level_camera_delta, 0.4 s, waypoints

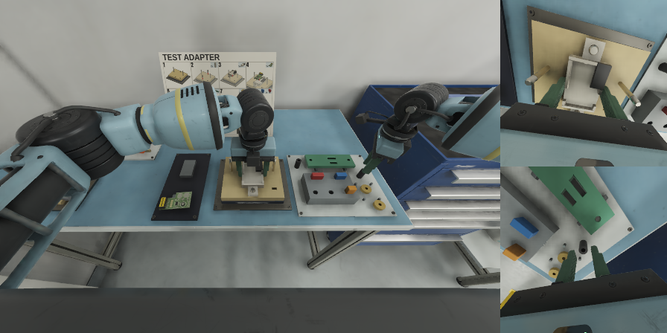R 366 396 335, 0 100 0, 49 0 87, 29. L 8 400 315, 0 100 0, 100 0 0, 64. Base. Head 0 50. Camera 1308, 0 77 64, 100 0 0

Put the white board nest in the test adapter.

R500500500 L500502500500500500514 B500500500 E500499
